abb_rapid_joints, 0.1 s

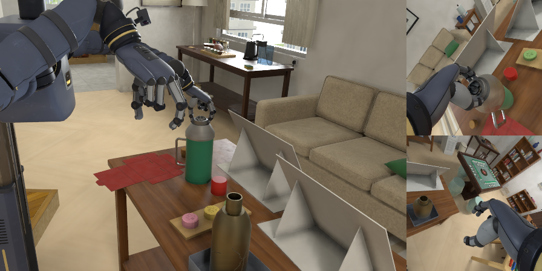R joints 102 101 -66 127 77 -102 56, 350 -481 522, 0 0 -100, 79 -61 0, 65, tips 15 7 124, 24 86 126, 6 86 126, -10 40 66, -22 39 60. L joints 78 51 -92 106 48 -59 59, 579 197 266, 0 1 -100, -99 15 0, 47, tips 15 -16 125, 24 -78 125, 6 -77 125, -10 -40 61, -21 -40 55. Torso joints 819. Camera 297 -1121 749, 20 90 -38, 98 -20 5
T_ROB_R: MoveAbsJ [102.3,101.2,-65.8,127.2,76.9,-102.1,55.7], vmax, fine, tool0;
T_ROB_R: g_MoveTo 64.5;
T_ROB_R: Set_thumb [14.8,6.9,124.5];
T_ROB_R: Set_index [23.5,86.3,125.5];
T_ROB_R: Set_middle [6.4,86.5,125.6];
T_ROB_R: Set_ring [-9.7,40.2,65.8];
T_ROB_R: Set_little [-21.7,39.4,59.6];
T_ROB_L: MoveAbsJ [78.5,50.5,-92.5,105.5,48.0,-58.8,58.8], vmax, fine, tool0;
T_ROB_L: g_MoveTo 46.7;
T_ROB_L: Set_thumb [15.3,-16.0,124.5];
T_ROB_L: Set_index [24.3,-77.9,125.2];
T_ROB_L: Set_middle [6.4,-77.4,125.1];
T_ROB_L: Set_ring [-10.1,-40.3,60.8];
T_ROB_L: Set_little [-21.0,-40.1,54.9];
Set_torso [818.6];

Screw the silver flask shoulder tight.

T_ROB_R: MoveAbsJ [102.2,101.1,-65.9,127.2,76.8,-102.2,55.7], vmax, fine, tool0;
T_ROB_R: g_MoveTo 64.2;
T_ROB_R: Set_thumb [14.9,7.2,124.4];
T_ROB_R: Set_index [24.0,86.3,125.5];
T_ROB_R: Set_middle [6.5,85.9,125.6];
T_ROB_R: Set_ring [-9.8,40.7,65.3];
T_ROB_R: Set_little [-21.4,39.5,58.9];
T_ROB_L: MoveAbsJ [81.6,53.0,-96.5,101.5,63.9,-44.9,30.8], vmax, fine, tool0;
T_ROB_L: g_MoveTo 32.1;
T_ROB_L: Set_thumb [18.4,-54.0,112.5];
T_ROB_L: Set_index [21.8,-54.9,120.7];
T_ROB_L: Set_middle [5.3,-56.5,118.6];
T_ROB_L: Set_ring [-10.1,-40.7,58.5];
T_ROB_L: Set_little [-21.1,-40.0,52.9];
